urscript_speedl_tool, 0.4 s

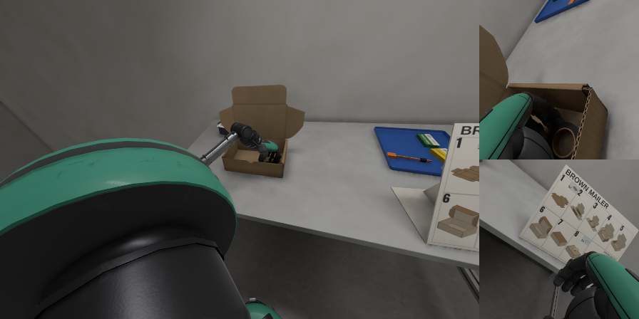R 447 331 -85, 6 98 16, 37 -17 91, 42, tips 15 18 124, 21 75 125, 4 75 125, -12 76 122, -28 78 109. L 72 462 519, 0 100 0, -89 0 -45, 48, tips 15 -12 125, 21 -76 126, 5 -74 125, -13 -67 121, -28 -70 109. Base. Head 57 34. Camera 1285, -8 63 78, 99 12 0

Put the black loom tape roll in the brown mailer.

speedl(in_tool([0.000, 0.000, 0.000, 0.00, 0.00, 0.00]), a=5) # right
rq_move(143) # right
set_thumb([0.000, 0.000, 0.000]) # right
set_index([0.000, 0.000, 0.000]) # right
set_middle([0.000, 0.000, 0.000]) # right
set_ring([0.000, 0.000, 0.000]) # right
set_little([0.000, 0.000, 0.000]) # right
speedl(in_tool([0.000, 0.000, 0.000, 0.00, 0.00, 0.00]), a=5) # left
rq_move(162) # left
set_thumb([-0.002, 0.052, 0.007]) # left
set_index([0.000, -0.033, 0.005]) # left
set_middle([-0.002, -0.022, 0.006]) # left
set_ring([0.000, 0.000, 0.000]) # left
set_little([0.000, -0.003, 0.000]) # left
set_base([0.000, 0.000, 0.000])
set_head([0.00, 0.00])
